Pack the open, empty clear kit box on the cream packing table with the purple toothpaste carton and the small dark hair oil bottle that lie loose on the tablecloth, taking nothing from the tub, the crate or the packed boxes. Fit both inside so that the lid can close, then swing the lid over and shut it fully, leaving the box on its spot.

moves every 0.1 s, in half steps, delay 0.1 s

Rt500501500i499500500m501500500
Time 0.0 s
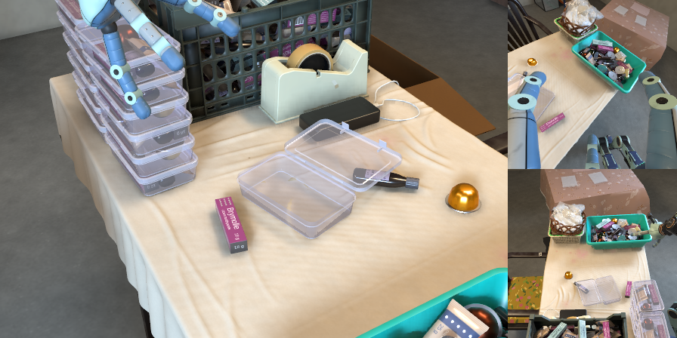C536 R475585419565566463437521426142t500418647i571541647m429541647e406487382

R504504498507506500500t500512500i490494500m510494500
R508512495518514498500
R512518493529524495500t500511499i491495499m509495499
R515524491537532495500t500507499i491495499m509495499
R518526490543538497500t500506500i490495500m510495500
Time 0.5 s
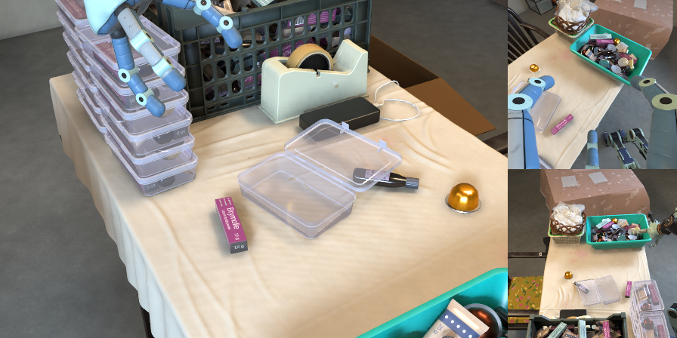C536 R477587418563570465430531436124t500430647i561535647m439535647e406487381

R519530489545542496500t500505500i490494500m510494500
R519530486547546494500t500506500i489494500m511494500
R516528486545548496500t500507500i490494500m510494500
R514528485546550499500t500508500i490494500m510494500
R515528484543550499500t500508500i490494500m510494500
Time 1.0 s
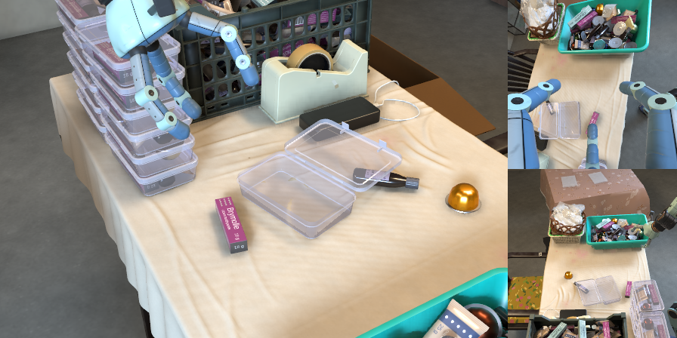C536 R482596414552581474415552493092t500441646i544526647m456526647e409487380

R516526486540550500500t500508500i490494500m510494500
R515528488540552500500t500509500i490494500m510494500
R515532488538554501500t500510500i490494500m510494500
R515534491537556502500t500512500i495497500m505497500
R517536499536556504500t500512500i495497500m504497500
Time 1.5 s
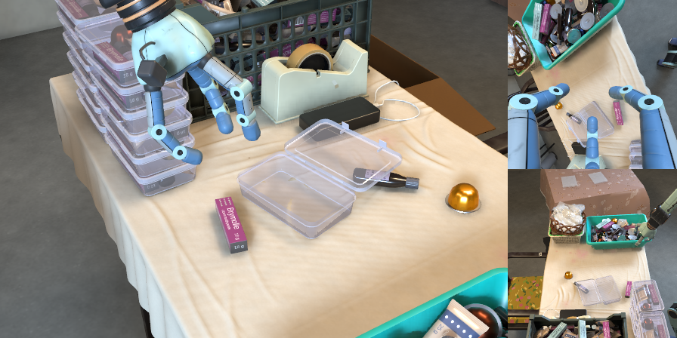C536 R485604411542589483425545548064t500453647i532518647m468518647e413488379

R517542506534558506500t500512500i497498500m503498500
R515546517532558506500t500502500i496498499m504498499
R512548526530558505500t500508497i486492495m515492495
R506548535530558505500t500503499i496498499m504498499
R503548540528560508500t500512497i489494496m511494496
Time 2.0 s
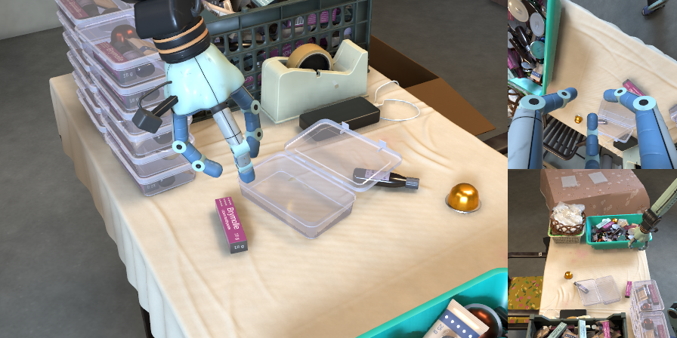C536 R489616414531595492462520590044t500466646i524514645m476514645e423493383

R501548543525560509500t500501502i506504503m493504503
R497548546523560508500
R494548546523560508500t500496502
R493546548522562510500i504502501
R493546548521562511500
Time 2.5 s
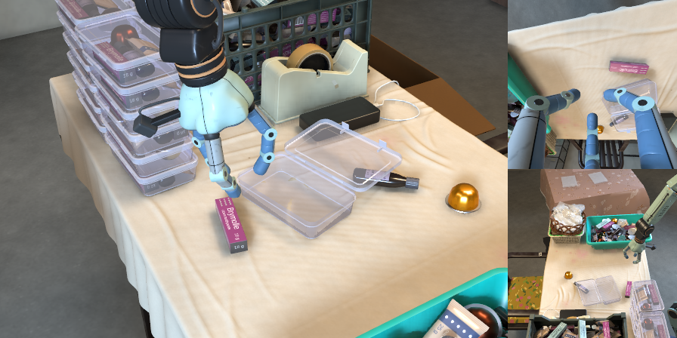C536 R489630428520598500524495597042t500471647i525515647m475515647e433500392

R492546545520562513500
R491546544518562512500
R491546544517562511500
R491542540514558511500
R493540533512554510500
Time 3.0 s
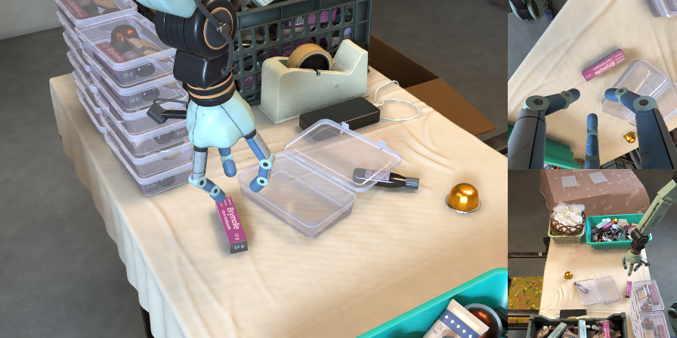C536 R486643440512599508574486565044t500470647i526515647m474515647e441509400

R496534528509548508500
R495530523507540507500
R495524518506530506500
R499518513504524505500
R499512509503516502500
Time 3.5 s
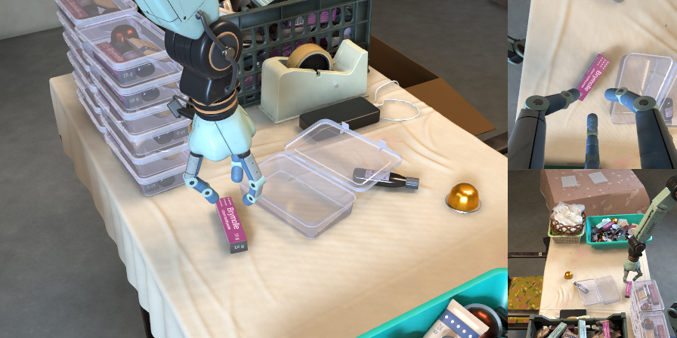C536 R485651447508599511594489531044t500470647i526515647m474515647e445516406

hold
hold
R501500498500500500500t500497500i499499500m501499500
R501500498t500484500i494497501m506497501
Rt500484500
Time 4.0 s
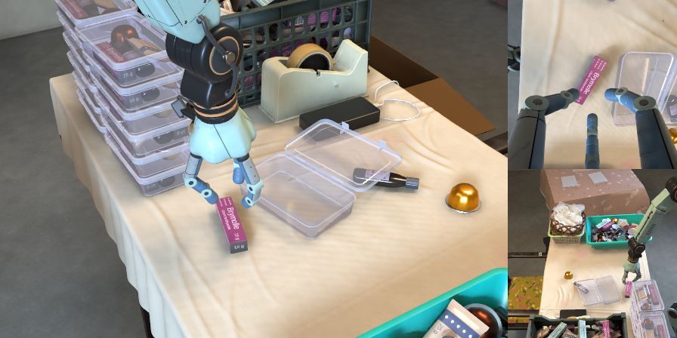C536 R485652448508599511596489526044t500470647i526515647m474515647e446517407

Rt500484500i494497501m506497501
Ri493495500m508495500
Ri492495499m508495499
Ri493495499m508495499
Ri495497499m505497499
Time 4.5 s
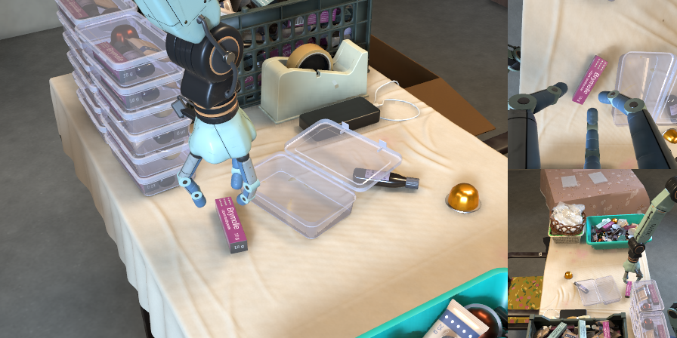C536 R485652448508599511596489526041t500450647i515509648m485509648e446517407

hold
hold
R505526503
R511550505
R511560505500502500500
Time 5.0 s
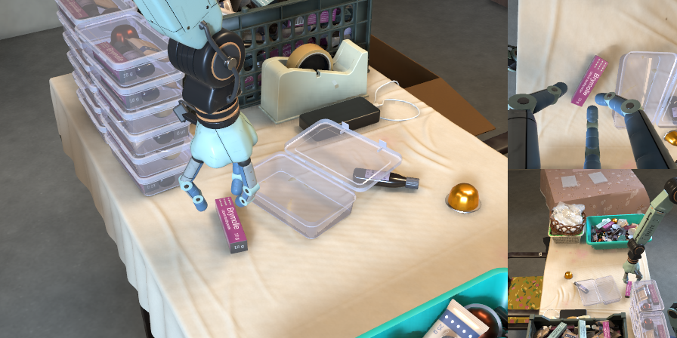C536 R485654448508599511596489526035t500450647i512507647m488507647e447519408

R509558504
R503546502
R499534502
R499518502
hold
